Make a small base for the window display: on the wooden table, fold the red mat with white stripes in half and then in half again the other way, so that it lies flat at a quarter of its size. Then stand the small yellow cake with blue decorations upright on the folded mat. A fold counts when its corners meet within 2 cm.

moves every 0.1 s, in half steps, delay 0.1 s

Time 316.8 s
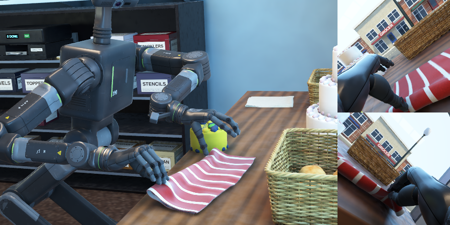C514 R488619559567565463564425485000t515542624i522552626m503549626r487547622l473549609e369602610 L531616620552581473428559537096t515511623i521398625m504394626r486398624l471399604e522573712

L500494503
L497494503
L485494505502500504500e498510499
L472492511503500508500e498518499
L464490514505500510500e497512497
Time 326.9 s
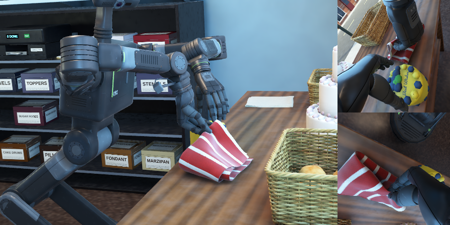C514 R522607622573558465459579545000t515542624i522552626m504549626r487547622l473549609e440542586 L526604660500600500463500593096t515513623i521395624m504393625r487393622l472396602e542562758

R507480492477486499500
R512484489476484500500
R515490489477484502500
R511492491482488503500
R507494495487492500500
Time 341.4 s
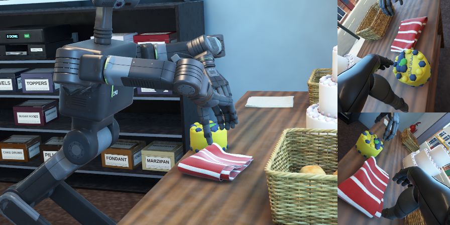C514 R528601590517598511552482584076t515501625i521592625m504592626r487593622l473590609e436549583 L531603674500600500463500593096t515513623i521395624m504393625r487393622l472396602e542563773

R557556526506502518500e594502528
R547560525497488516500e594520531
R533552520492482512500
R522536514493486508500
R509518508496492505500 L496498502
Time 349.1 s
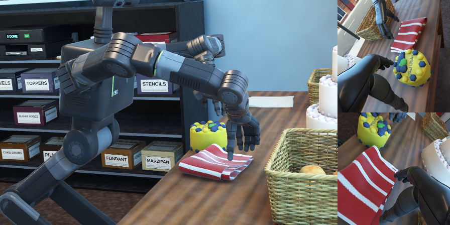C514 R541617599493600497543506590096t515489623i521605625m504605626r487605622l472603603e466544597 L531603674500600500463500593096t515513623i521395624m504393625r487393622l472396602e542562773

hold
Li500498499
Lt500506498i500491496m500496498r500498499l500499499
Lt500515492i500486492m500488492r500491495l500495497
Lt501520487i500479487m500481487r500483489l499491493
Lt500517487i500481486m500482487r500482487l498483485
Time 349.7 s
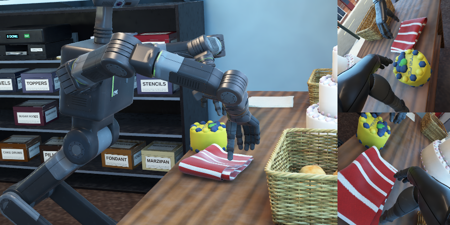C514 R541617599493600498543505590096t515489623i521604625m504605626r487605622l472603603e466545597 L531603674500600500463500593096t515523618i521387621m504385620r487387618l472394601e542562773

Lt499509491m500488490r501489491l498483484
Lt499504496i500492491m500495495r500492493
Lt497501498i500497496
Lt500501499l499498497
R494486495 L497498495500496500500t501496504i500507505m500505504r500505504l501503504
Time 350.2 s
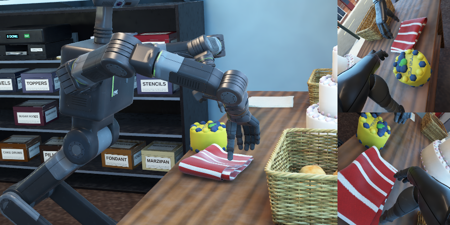C514 R541617599493600498543505590096t515489623i521604625m504605626r487605622l472603603e466545597 L531603674500600500463500593096t513536607i521369607m504370608r487370605l470376584e542562773

R485466484 L490498481500488500500r500505504
R475444468 L483500462498478499500t501496504m500504504r500504504
R467434458500502500500 L476500445498470499500t500498501i500501501m500499500
R458434445501508498500 L476508445500470500500t500492505i500505503m500502501r500501501
R448444432504514495500e448494474 L483520456500474500500t500499501i501500500m500501500
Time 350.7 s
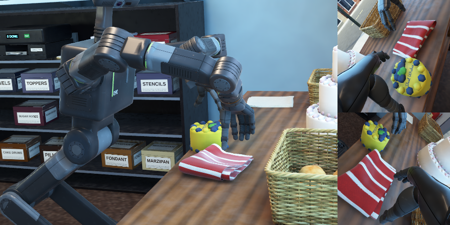C514 R535606592494600498544505590096t515489623i521604625m504605626r487605622l472603603e462541595 L528604665500600500447500585096t515531611i521376612m504374612r487375609l471379588e542561763

R440456422505520494500e438504468 L488532474500484500500t500494503i500504502m500504502
R434466417507524492500 L495542490t500503498i500498499m500500501
R433468416508526491500 L499540502498498499500
R430474413508528491500 L499538504m500499500
R433474413506528490500 L499526504
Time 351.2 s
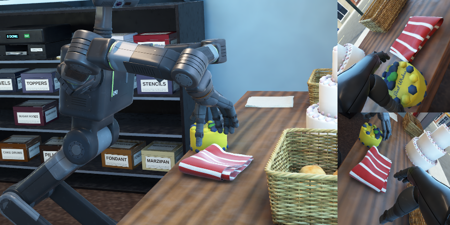C514 R519596570501600505561496579096t515489623i521604625m504605626r487605622l472603603e444540588 L526613660500600500439500579096t515530612i521377613m504376613r487375610l471379588e541565753

R434474414506526490500
R439476424507524492500
R453480444505518494500 L499498502
R472488468503510497500
R488494490500504500500
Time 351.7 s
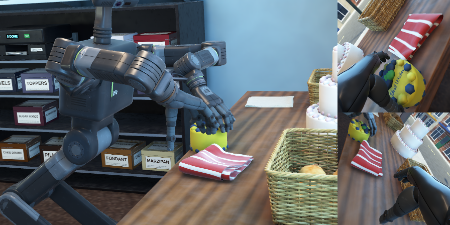C514 R505591550511599509575486564096t515489623i521604625m504605626r487605622l472603603e433544584 L526616660500600500439500579096t515531612i521377612m504376613r487375610l471379588e541567754

hold
hold
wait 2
L499500502t500498501i500502502m500503502r500503502l501502503
L499504502t500496503i500505504m500505504r500505504l501504504
L497506503i500505504m500505504r500505504l501505505
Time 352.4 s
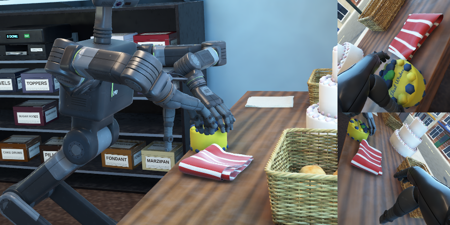C514 R504591550510599509576486563096t515489623i521604625m504605626r487605622l472603603e432544584 L526616660500600500439500579096t515530612i521377613m504376614r487376610l471380589e541567753

L499508504i500506504m500505504r500505504l500505504
L500508503t500498501i500505503m500505503r500505503
L500508503t500498501i500503502r500503502
L499508502t500497502
L499508502t500497502
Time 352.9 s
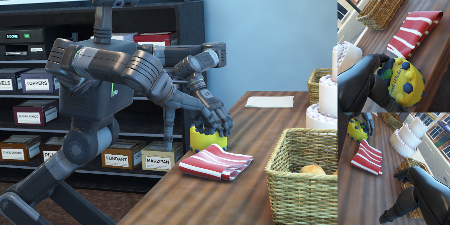C514 R504591550510599509576486563096t515489623i521604625m504605626r487605622l472603603e432544584 L526619660500600500439500579096t515525616i521385619m504384620r488384616l472387596e541568754

L499506502t500498500i500502501m500501500r500506504l500505504
L497504503
Lt501498501i500504502m500502501r500506503l500505504
hold
hold
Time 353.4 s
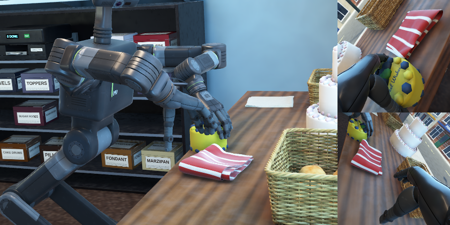C514 R504591550510599509576486563096t515489623i521604625m504605626r487605622l472603603e432544584 L526620660500600500439500579096t515522617i521384619m504386620r488390620l472392600e541569753

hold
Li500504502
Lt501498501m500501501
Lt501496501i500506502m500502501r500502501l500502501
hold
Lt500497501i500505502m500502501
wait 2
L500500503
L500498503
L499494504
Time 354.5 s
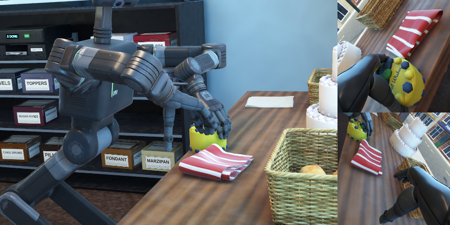C514 R504591550510599509576486563096t515489623i521604625m504605626r487605622l472603603e432544584 L526620660500600500439500579096t515518619i521388620m504390623r488393621l472395602e541569753

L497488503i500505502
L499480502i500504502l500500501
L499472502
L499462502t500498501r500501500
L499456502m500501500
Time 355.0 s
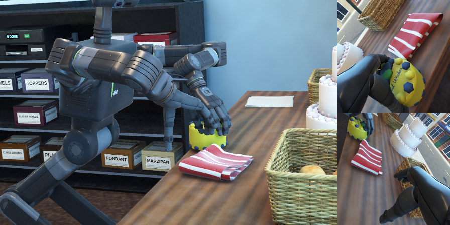C514 R504591550510599509576486563096t515489623i521604625m504605626r487605622l472603603e432544584 L526616660500600500439500579096t515518619i521389621m504390623r488393621l472396602e541567753

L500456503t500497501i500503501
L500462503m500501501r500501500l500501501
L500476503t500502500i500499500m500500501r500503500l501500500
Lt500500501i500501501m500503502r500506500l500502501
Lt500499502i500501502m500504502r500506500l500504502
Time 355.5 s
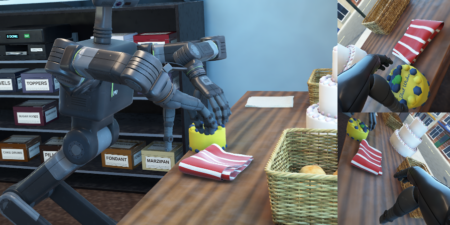C514 R504591550510599509576486563096t515489623i521604625m504605626r487605622l472603603e432544584 L526607660500600500439500579096t515516620i521392622m504391623r488396621l472396603e541562754

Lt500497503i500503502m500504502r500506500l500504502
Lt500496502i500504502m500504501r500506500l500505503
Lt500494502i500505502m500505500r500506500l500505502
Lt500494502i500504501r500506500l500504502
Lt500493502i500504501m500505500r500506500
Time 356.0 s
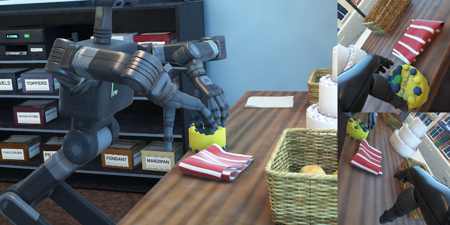C514 R504591550510599509576486563096t515489623i521604625m504605626r487605622l472603603e432544584 L526607660500600500439500579096t515511623i521397625m504398625r488407621l473407608e541562754

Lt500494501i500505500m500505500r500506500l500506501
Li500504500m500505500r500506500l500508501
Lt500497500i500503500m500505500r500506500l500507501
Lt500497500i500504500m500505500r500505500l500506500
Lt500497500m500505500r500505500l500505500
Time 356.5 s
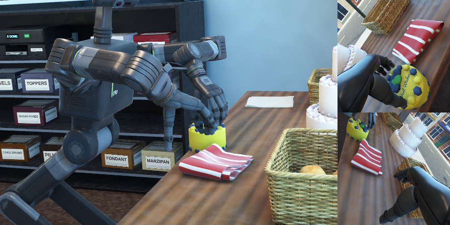C514 R504591550510599509576486563096t515489623i521604625m504605626r487605622l472603603e432544584 L526607660500600500439500579083t515503625i521404626m504406625r488416621l473416609e541562753

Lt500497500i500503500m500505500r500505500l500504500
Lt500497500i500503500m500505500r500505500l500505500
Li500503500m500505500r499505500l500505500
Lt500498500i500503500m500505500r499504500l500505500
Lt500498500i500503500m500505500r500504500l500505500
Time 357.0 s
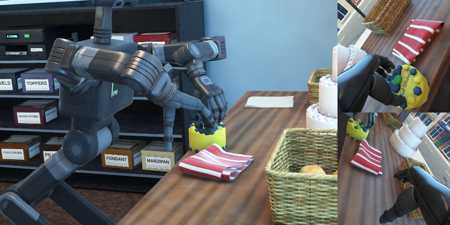C514 R504591550510599509576486563096t515489623i521604625m504605626r487605622l472603603e432544584 L526607660500600500439500579071t515498625i521410626m504414625r487424621l473424609e541562753

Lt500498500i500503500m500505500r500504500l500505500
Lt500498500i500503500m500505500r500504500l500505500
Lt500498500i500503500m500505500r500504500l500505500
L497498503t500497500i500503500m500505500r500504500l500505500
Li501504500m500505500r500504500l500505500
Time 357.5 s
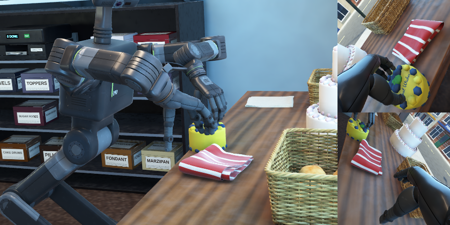C514 R504591550510599509576486563096t515489623i521604625m504605626r487605622l472603603e432544584 L526607660500600500439500579062t515495625i520414626m504422625r487430621l472432609e541562754

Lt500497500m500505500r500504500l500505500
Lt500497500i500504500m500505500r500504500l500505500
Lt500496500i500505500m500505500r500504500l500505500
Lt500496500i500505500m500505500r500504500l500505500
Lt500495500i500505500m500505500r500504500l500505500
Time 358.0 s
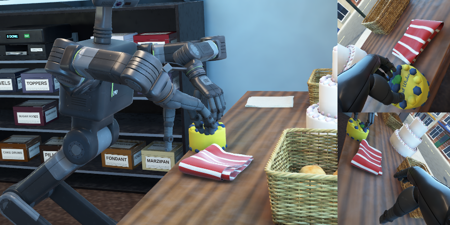C514 R504591550510599509576486563096t515489623i521604625m504605626r487605622l472603603e432544584 L526607660500600500439500579051t515491625i521420626m504429625r487436621l472440609e541562754

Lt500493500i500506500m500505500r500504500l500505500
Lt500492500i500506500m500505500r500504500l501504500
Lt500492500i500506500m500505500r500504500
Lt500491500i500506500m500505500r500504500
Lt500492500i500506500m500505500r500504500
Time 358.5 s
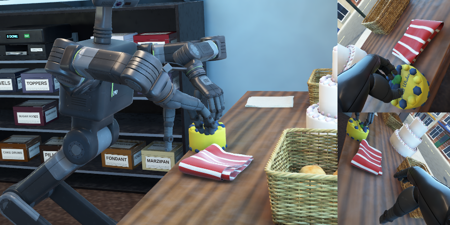C514 R504591550510599509576486563096t515489623i521604625m504605626r487605622l472603603e432544584 L526607660500600500439500579031t515480625i521430626m504438625r487443621l473447609e541562753

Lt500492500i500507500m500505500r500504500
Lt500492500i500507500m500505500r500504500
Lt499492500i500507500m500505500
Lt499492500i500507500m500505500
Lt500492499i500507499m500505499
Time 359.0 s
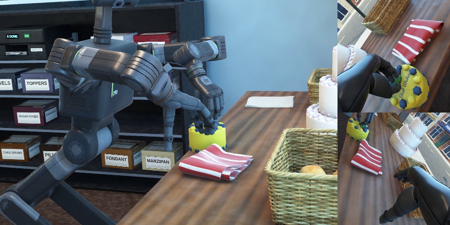C514 R504591550510599509576486563096t515489623i521604625m504605626r487605622l472603603e432544584 L526607660500600500439500579009t515467625i521441626m504446626r487449621l473447609e541562753

Li500506499m500501499r500498500l500499500
L499496502t500505500i500494500m500490500r500491500l500492500
L499492502t500512500i500487500m500484500r500486500l499484500
L500488503t500517500i500482500m500483500r500483500l500485500
L500488503t500518500i500482500m500483500r500483500l498481500
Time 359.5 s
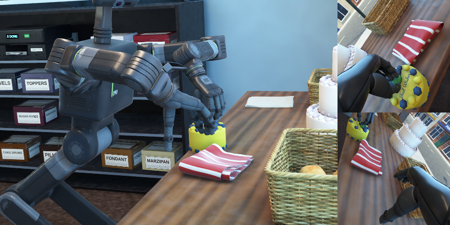C514 R504591550510599509576486563096t515489623i521604625m504605626r487605622l472603603e432544584 L526607660500600500439500579018t515470625i521437625m504437625r487438621l472435609e541562753

L500490503t500518500i500482500m500482501r500481500l499481500
Lt500518500i500483500m500482501r500484501l501484500
L497498503t500518500i500483500m500482500r500481500l502487498
Lt500518500i500483500m500483500r500484500l501488496
Lt500517498i500484498m500483499r500481499l500485493
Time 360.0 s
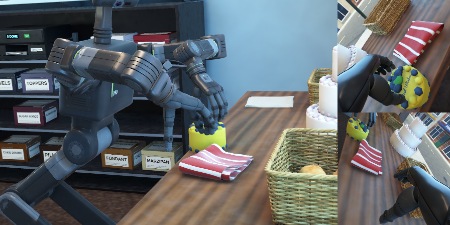C514 R504591550510599509576486563096t515489623i521604625m504605626r487605622l472603603e432544584 L526605660500600500439500579076t515499625i521407626m504408626r487408622l473409608e541561754

Lt500516495i500485495m500483496r500482496l500487493
Lt500515493i500484492m500483493r500482493l500487492
Lt501517491i500483490m500486492r500484491l500487490
Lt498514491i500487491m500487491r501491494l498485487
Lm500492494r500493495
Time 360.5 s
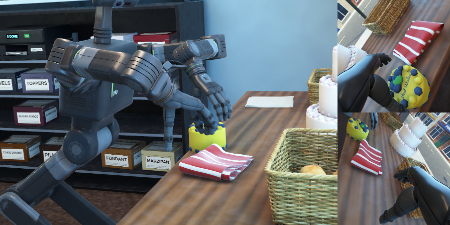C514 R504591550510599509576486563096t515489623i521604625m504605626r487605622l472603603e432544584 L526605660500600500439500579096t515523618i521383618m504383619r487382615l473390598e541561754

Lt500503497r500496497
Ll499496496
hold
hold
hold
hold
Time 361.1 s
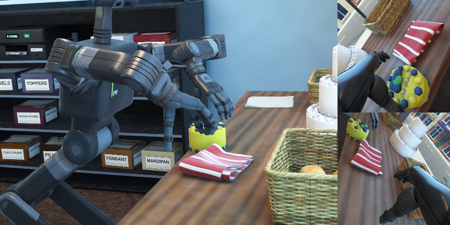C514 R504591550510599509576486563096t515489623i521604625m504605626r487605622l472603603e432544584 L526605660500600500439500579096t515531612i521376612m504375613r487375610l471380590e541561753

hold
L497512503
L497528503
L496536505
L497532503
L497528503
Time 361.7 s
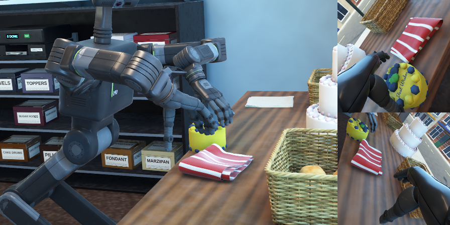C514 R504591550510599509576486563096t515489623i521604625m504605626r487605622l472603603e432544584 L525611660500600500439500579096t515531612i521376612m504375613r487375610l471380590e541563754

L500524503
L500514503
hold
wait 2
L499500502t500495503i500505504m500505504r500506504l501505505
L499504502t500491506i500510507m500510507
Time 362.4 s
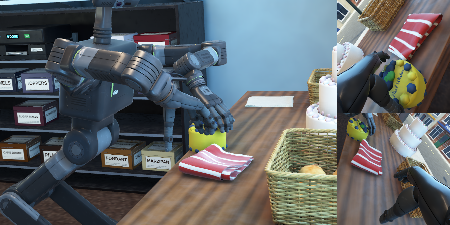C514 R504591550510599509576486563096t515489623i521604625m504605626r487605622l472603603e432544584 L526616660500600500439500579096t515531612i521376612m504375613r487375610l471380590e541567754

L499506502t500495505i500501500m500501500r500505504
L499508502t500499501i500500499m500499499r500504503l500503502
L497508503i500503503m500504503r500504503l500503503
L499508504t500500499i500502502m500504503
L500508503t500496501i500504503m500505503r500502501
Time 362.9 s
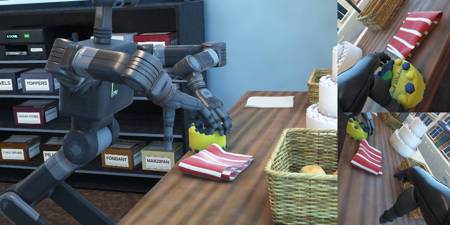C514 R504591550510599509576486563096t515489623i521604625m504605626r487605622l472603603e432544584 L525618660500600500439500579096t515525616i521381616m504381617r487383616l472387596e541568753

L499508502t500496502m499500500
L499506502i500503502m500501500r500503502l500504503
L499504502i500503501m500501500r500505503
L500504503t501498501i500504502m500502501r500505503l500504503
hold
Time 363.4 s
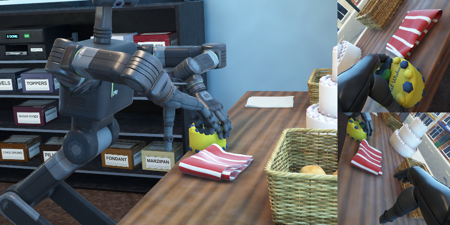C514 R504591550510599509576486563096t515489623i521604625m504605626r487605622l472603603e432544584 L525620660500600500439500579096t514522618i521385619m504385619r488388619l472391599e541569753

Li500502501
L497502503
Lt500497501i499503501
hold
Lt501496502i500504502m500502501r500501501l500501501
hold
Li500504502
Lt501498500
Lt501499500
hold
L497500503
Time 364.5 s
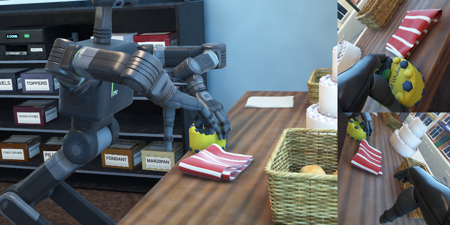C514 R504591550510599509576486563096t515489623i521604625m504605626r487605622l472603603e433544584 L525620660500600500439500579096t515518619i521388620m504388621r488392621l472394601e541569753

L499498504t501498501i500504502r500501500
L499496504
L499494502
L499492502t500498501i499505502m500501501r500501500l500501501
L499488502
L497486503
L500488503
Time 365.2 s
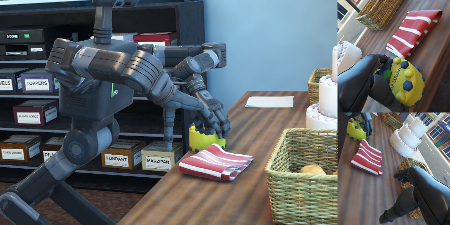C514 R504591550510599509576486563096t515489623i521604625m504605626r487605622l472603603e432544584 L525619660500600500439500579096t516517620i521388621m504389622r488393621l472395602e541568753

L500492503
Lt499497501i501505502m500501501r500501500l500501500
L499496502
hold
L499494502
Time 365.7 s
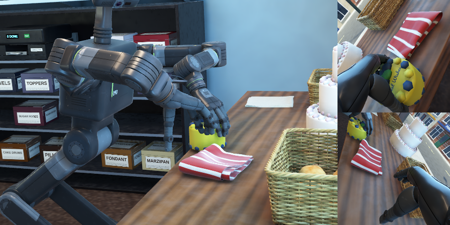C514 R504591550510599509576486563096t515489623i521604625m504605626r487605622l472603603e432544584 L526618660500600500439500579096t515516620i522389621m504390623r488394621l473399604e541568754

L497486503
L497476503
L499462502i499505502m500501500r500501500
L500452500
L501450490
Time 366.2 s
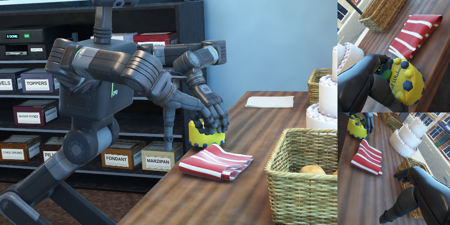C514 R504591550510599509576486563096t515489623i521604625m504605626r487605622l472603603e432544584 L525613660500600500439500579096t515515621i522390622m504390623r488395621l473400605e541565754

L501456474
L502472446
L506488423
L505498412
L506498410
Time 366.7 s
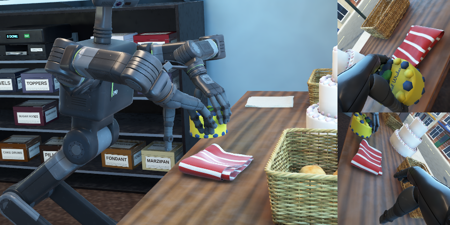C514 R504591550510599509576486563096t515489623i521604625m504605626r487605622l472603603e432544584 L526605649500600500439500579096t515515621i521391622m504391623r488396621l473400605e539560744

R499496504 L505498412
L506498413
L508498412
L506500413t500497501
L505508420
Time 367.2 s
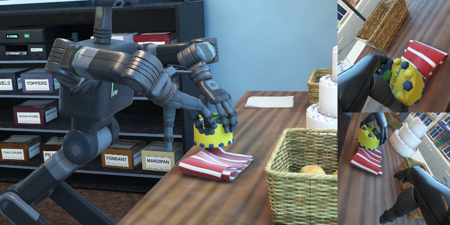C514 R505591550510599509576486563096t515489623i521604625m504605626r487605622l472603603e432544584 L528605625499600501439499579096t515515621i521391622m504391623r488396621l473400604e529560723

L503516432
L504528459
L500536484
L501532498
L500522503
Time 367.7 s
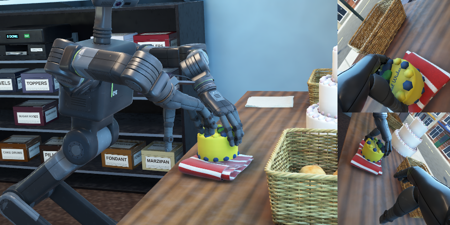C514 R505591549510599509576486563096t515489623i521604625m504605626r487605622l472603603e432544584 L529611610500600500439499579096t515514621i521391622m504391623r488396621l473400604e519564709

L500518503
L499516504
hold
hold
L499498502
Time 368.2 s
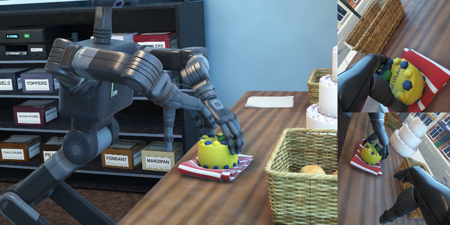C514 R505591549510599509576486563096t515489623i521604625m504605626r487605622l472603603e432544584 L529616610500600500439500579096t515514621i521391622m504391623r488396621l473400604e519567710

hold
hold
hold
L499498504l499498499
Lt500499500i500501500l500499500
Lt500501500i500499500m500499500
